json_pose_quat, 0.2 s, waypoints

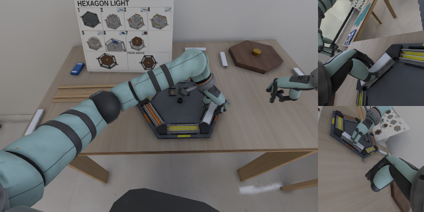R 516 -278 99, 0 -1 -100, 53 85 -1, 0, tips 18 37 67, 15 38 104, 5 37 62. L 483 -96 36, 5 -2 -100, 30 96 0, 20, tips 13 -23 104, 18 -56 105, 4 -57 105. Base. Head 12 46. Camera 146 14 493, 57 15 -81, 21 -98 -3
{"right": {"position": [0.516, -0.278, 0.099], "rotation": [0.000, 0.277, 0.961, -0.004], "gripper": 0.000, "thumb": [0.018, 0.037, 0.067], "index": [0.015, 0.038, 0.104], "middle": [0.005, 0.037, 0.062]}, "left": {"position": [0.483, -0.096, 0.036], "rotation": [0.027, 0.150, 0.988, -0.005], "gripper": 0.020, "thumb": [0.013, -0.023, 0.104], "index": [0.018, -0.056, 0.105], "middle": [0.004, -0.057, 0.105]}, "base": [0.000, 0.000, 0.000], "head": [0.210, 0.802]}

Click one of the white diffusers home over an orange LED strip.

{"right": {"position": [0.516, -0.277, 0.099], "rotation": [0.001, 0.277, 0.961, -0.004], "thumb": [0.018, 0.038, 0.068], "index": [0.015, 0.039, 0.105], "middle": [0.005, 0.036, 0.063]}, "left": {"position": [0.483, -0.096, 0.035], "rotation": [0.022, 0.150, 0.988, -0.005], "gripper": 0.006, "thumb": [0.014, -0.029, 0.103], "index": [0.018, -0.053, 0.104], "middle": [0.004, -0.054, 0.104]}}
